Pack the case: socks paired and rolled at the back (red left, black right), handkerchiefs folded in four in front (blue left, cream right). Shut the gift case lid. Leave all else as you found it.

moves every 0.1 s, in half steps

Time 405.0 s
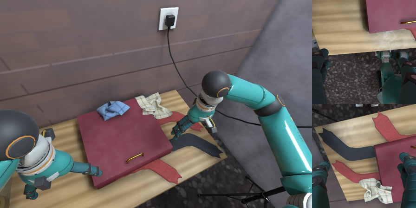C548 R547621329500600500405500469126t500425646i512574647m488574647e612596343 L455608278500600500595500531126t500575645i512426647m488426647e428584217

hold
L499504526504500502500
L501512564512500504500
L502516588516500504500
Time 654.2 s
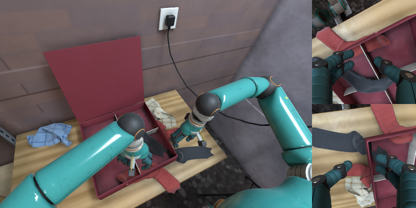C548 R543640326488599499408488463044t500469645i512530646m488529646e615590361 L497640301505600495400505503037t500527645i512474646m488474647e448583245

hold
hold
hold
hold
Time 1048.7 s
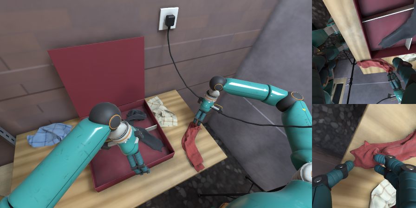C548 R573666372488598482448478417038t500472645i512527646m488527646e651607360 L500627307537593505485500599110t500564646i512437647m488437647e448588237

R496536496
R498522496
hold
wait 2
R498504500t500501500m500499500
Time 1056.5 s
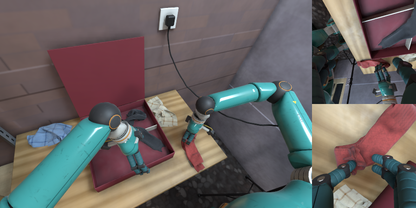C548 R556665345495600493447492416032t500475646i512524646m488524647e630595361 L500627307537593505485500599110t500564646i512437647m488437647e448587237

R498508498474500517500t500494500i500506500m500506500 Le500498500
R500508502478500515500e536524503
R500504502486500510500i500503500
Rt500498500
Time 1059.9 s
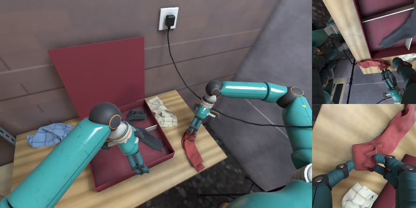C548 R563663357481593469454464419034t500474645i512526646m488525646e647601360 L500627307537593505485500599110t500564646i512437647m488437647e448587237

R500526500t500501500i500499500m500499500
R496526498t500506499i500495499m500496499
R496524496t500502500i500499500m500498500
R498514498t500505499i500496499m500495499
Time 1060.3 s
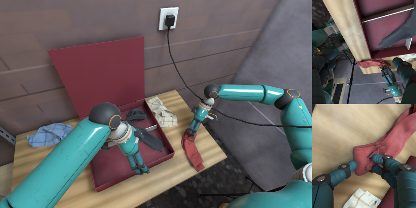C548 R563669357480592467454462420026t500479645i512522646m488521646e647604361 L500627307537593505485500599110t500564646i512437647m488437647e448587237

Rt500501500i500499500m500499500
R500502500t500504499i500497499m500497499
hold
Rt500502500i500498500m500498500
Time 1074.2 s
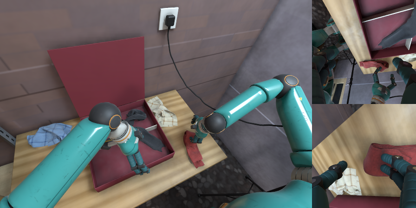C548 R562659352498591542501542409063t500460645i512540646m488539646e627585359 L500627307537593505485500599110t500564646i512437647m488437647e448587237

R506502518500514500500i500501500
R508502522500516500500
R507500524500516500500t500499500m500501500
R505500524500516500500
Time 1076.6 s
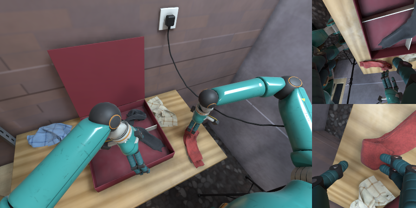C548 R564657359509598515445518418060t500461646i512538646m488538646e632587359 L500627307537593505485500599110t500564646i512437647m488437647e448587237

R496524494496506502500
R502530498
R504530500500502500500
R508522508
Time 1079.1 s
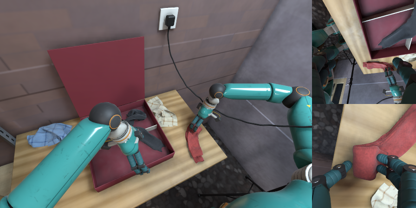C548 R570669366484597483435476428045t500469645i512531647m488531646e651599359 L500627307537593505485500599110t500564646i512437647m488437647e448587237

R494500492500500500500t500504500i500495500m500495500
R492498490506500494500t500505500i500495500m500495500
R492496492512500488500t500505500i500495500m500496500
R494494494518500484500i500495500m500496500
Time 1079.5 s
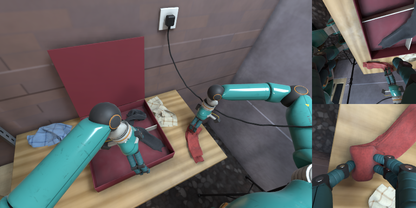C548 R569669364487598487434482427034t500475645i512525646m488525646e649598360 L500627307537593505485500599110t500564646i512437647m488437647e448587237

R494492496520500482500t500504500i500495500m500496500e462476503
R496494494520500480500t500504500i500495500m500496500
R494494494522500479500m500496500
R494496494524500479500i500499500m500499500
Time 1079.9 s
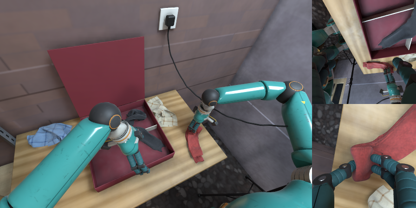C548 R568667363503600505433506426023t500480645i512520647m488520646e640593360 L500627307537593505485500599110t500564646i512437647m488437647e448587237

R494496494524500479500t500506498i500496499m500496499
R496494494522500479500t500510497i500492498m500493498
R498496496514500486500t500510497m500492498
Rt500507498i500493498
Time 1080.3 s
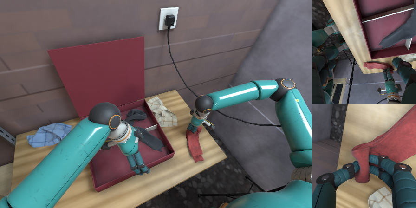C548 R568666363516597518435524428009t500488643i512514645m488515645e631591360 L500627307537593505485500599110t500564646i512437647m488437647e448587237

Rt500505498i500495498m500495499
Rt500502500i500497500m500497500
Rt500500501i500499501m500500501
R498500500498500502500t500499501i500500501
R498496498494498506500t500498501i500501500m500501501
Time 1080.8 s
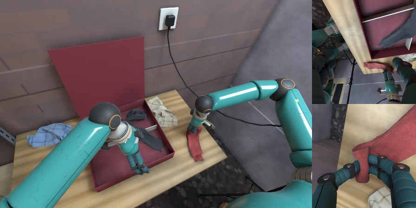C548 R568666363515597518435523428008t500488644i512513646m488514646e631591360 L500627307537593505485500599110t500564646i512437647m488437647e448587237

R500494498488496512500t500495501i500504500m500504501
R500492498484496514500t500492502i500506501m500506501
R500492498484496514500t500495501i500504501m500503501
R498492498484498514500m500501500
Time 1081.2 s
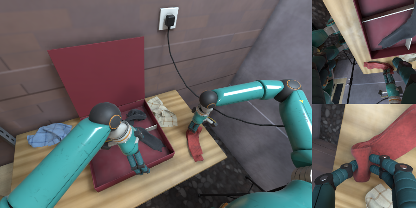C548 R567665362506600508436510424020t500481646i512518647m488518647e637592360 L500627307537593505485500599110t500564646i512437647m488437647e448587237

R500492502484500514500e530500497
R502492504484500514500t500504499i500497499m500497499
R504494504486500512500t500507497i500494498m500495498
R502498502492500508500t500509497i500493498m500494498
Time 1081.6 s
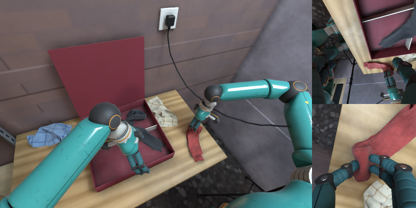C548 R567663362496600496435494424015t500484644i512516646m488516646e643593360 L500627307537593505485500599110t500564646i512437647m488437647e448587237

R500500500m500495499
hold
Rt500503499i500497499m500497499
Rt500503499i500497499m500497499
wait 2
Rm500498500
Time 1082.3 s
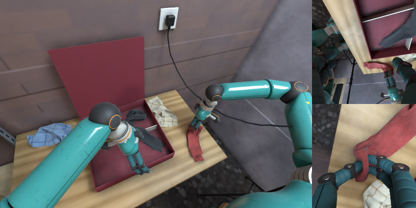C548 R567663362495600495436493424004t500490643i512511645m488511645e644593360 L500627307537593505485500599110t500564646i512437647m488437647e448587237

Rt500503500
R500498500i500497500
R498494498508498492500m500497499
R496490496518496486500t500504499i500496499
R494490494522494483500m500496499
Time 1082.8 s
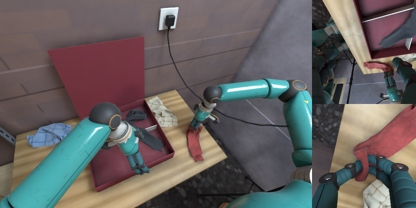C548 R567662362501600504437504422003t500490644i512510645m488511645e641591360 L500627307537593505485500599110t500564646i512437647m488437647e448587237

R496490494520496482500t500505498i500496499
R494492494518496484500
R496494494518496486500i500496499m500496499
R496496494518496486500
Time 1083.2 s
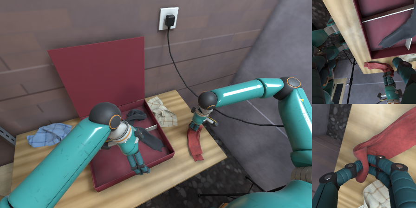C548 R566660361512598518441522422002t500490644i512510645m488510645e633588360 L500627307537593505485500599110t500564646i512437647m488437647e448587237

R496496494518496486500
R496496494516496486500i500496499e462482493
R496496496514496488500e466484493
R498496498510496492500
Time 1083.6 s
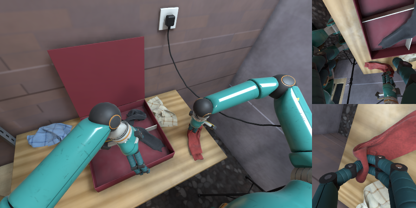C548 R566659360520594529445535424002t500490644i512509646m488510645e625585359 L500627307537593505485500599110t500564646i512437647m488437647e448588237

hold
hold
hold
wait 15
R496500496508498496500
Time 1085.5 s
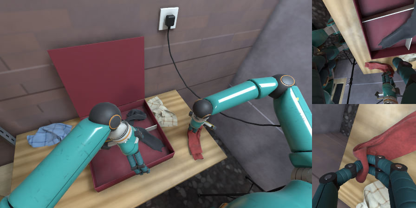C548 R566659360521593531447537424002t500490644i512509646m488509645e624585358 L500627307537593505485500599110t500564646i512437647m488437647e448587237

R494500490514494490500
R494500488518492488500
R494500490518492488500
R494500490518492488500
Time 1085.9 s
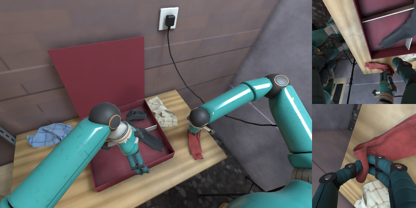C548 R565659358525587541453548426002t500490644i512509646m488509645e616584357 L500627307537593505485500599110t500564646i512437647m488437647e448587237

R494500490518492488500
R494502486522490488500
R492504482524488489500e443484477
R492504482524488487500e435474469
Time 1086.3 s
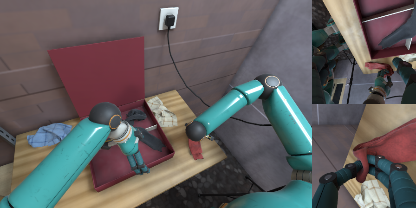C548 R563659356529576558464565433002t500490644i512509646m488509645e606583354 L500627307537593505485500599110t500564646i512437647m488437647e448587237

R492502482522488486500e441484471
R496502488514492492500e466496483
R500502496
hold
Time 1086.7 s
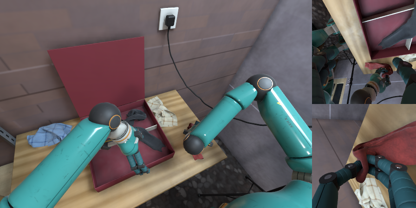C548 R562659353530567568472574439002t500490644i512509646m488509645e597581350 L500628307537593505485500599110t500564646i512437647m488437647e448587237

hold
R496508492492490504500
R494516486486482506500
R496514488486482506500
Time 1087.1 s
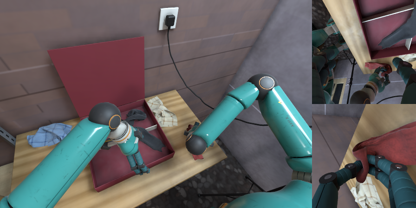C548 R562661352524571566475570433002t500490644i512509646m488509645e600581351 L500627307537593505485500599110t500564646i512437647m488437647e448587237

R496508490486486504500
R498506490486488504500
R500506490488488504500
R500504494492492504500
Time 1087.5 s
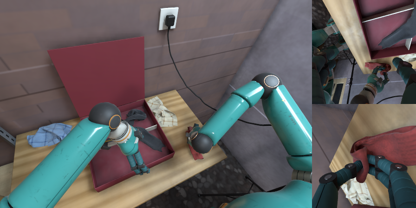C548 R561663350515578561480563425002t500490644i512509646m488509645e605581353 L500627307537593505485500599110t500564646i512437647m488437647e448587237

hold
Rt500505498
hold
hold
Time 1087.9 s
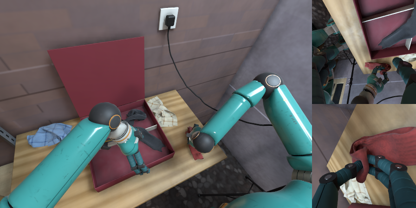C548 R561663349514579560480561423002t500491644i512509646m488509645e606581353 L500627307537593505485500599110t500564646i512437647m488437647e448587237

R500500498492498502500t500503499i500498499m500498500
R500502494486496502500t500496501i500503500m500503501
R500504490482496504500t500491502i500508501m500508501
R500502490482496504500t500493502i500506501m500506501
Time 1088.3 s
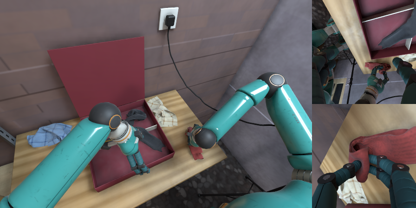C548 R561664348511585551481552417012t500485645i512514646m488514646e610581354 L500627307537593505485500599110t500564646i512437647m488437647e448587237

R500502490480496506500t500490501i500510501m500510501
R500502490478496506500t500496500i500504500m500504500
R500502490478494504500t500492500i500508500m500508500
R500500492478494504500t500497500i500503500m500503500
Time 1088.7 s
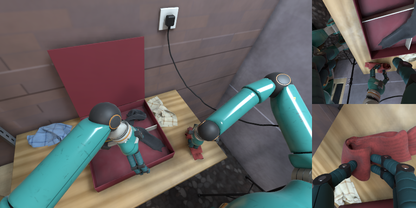C548 R561664345506593537483538409027t500477646i512521647m488521647e617582357 L500627307537593505485500599110t500564646i512437647m488437647e448587237

R498500492474496505500t500493500i500507500m500507500
R498502494472496505500t500497500i500503500m500503500
R500502496472494503500t500495500i500506500m500506500
R500500496474494503500i500503500m500503500e532508505
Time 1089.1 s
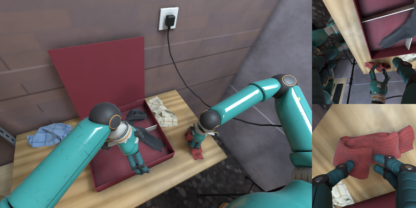C548 R561664343502598518486518403038t500472646i512527647m488527647e625585358 L500627307537593505485500599110t500564646i512437647m488437647e448587237

R500502496474496503500t500497500i500504500m500504500e532508505
R502502498472496503500t500498500e530514505
R502502500472496503500
R502502502474496503500
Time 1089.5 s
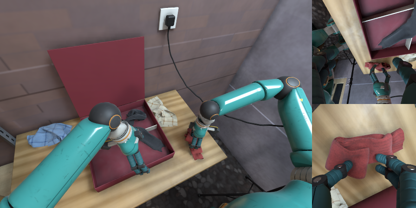C548 R561665342499600498488498401043t500470646i512530647m488530647e631587359 L500627307537593505485500599110t500564646i512437647m488437647e448588237

R500502502474496503500
R502502502476494503500
R502502504478494504500
R502502504480496502500
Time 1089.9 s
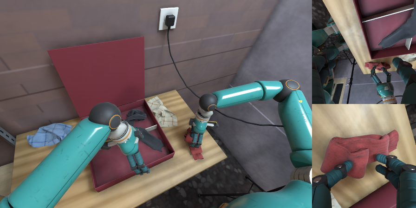C548 R561665343497598480493480402043t500470646i512530647m488530647e635592360 L500627307537593505485500599110t500564646i512437647m488437647e448588237

R500502502486498500500t500499500
Rt500499499
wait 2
Rt500499500
hold
R500498500
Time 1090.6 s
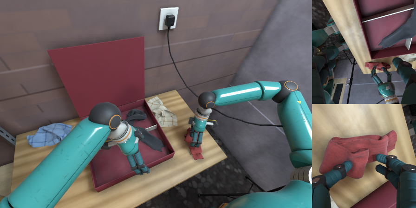C548 R561665343497597476493476403044t500469645i512530647m488530647e636594361 L500627307537593505485500599110t500564646i512437647m488437647e448588237

R502494500
R504492500
R510496500500496500500
R514498498t500500501
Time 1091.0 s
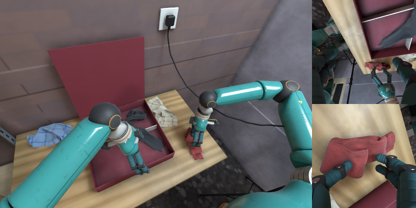C548 R561664343497597476494476403044t500469645i512530647m488530647e637593361 L500627307537593505485500599110t500564646i512437647m488437647e448588237

R514500498500496500500
R516500498500494500500
R522502500500490500500
R520506500500490500500
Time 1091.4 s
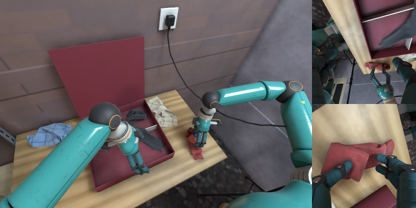C548 R566664342499597476499476403044t500469646i512530647m488530647e640593360 L500627307537593505485500599110t500564646i512437647m488437647e448588237

R510512500e504500500
R502512500e498498500
R500508500
hold
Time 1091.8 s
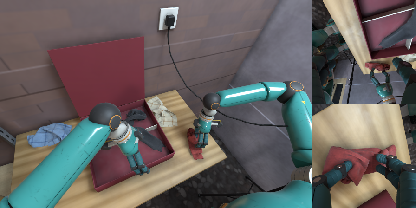C548 R567666342499597476501476403044t500469646i512530647m488530647e641593360 L500628307537593505485500599110t500564646i512437647m488437647e448587237

hold
hold
R500488498502502500500t500499500i500501500m500501500
R498476498504504500500t500498500i500502500m500502500
